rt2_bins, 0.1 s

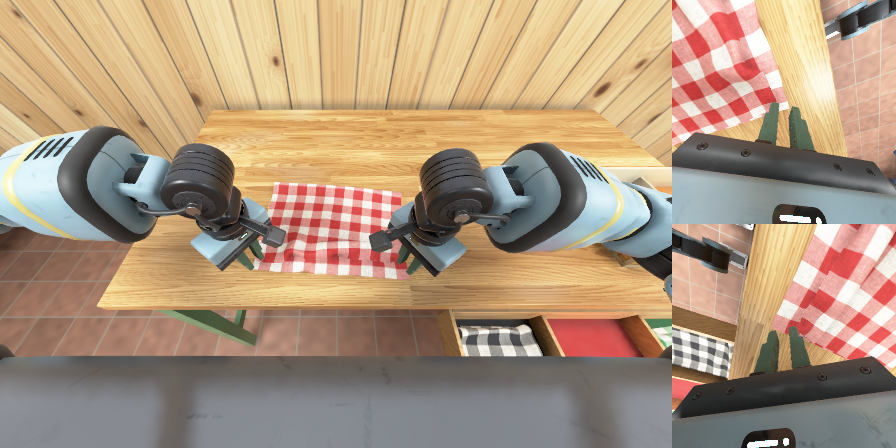R 393 -140 841, 0 0 -100, 83 55 0, 16. L 402 165 841, 0 0 -100, -82 57 0, 16. Base. Head 0 55. Camera 204 0 1245, 57 0 -82, 0 -100 0

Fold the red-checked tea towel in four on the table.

0 128 128 129 128 128 141 206 127 128 130 128 128 113 207 128 128 128 128 128
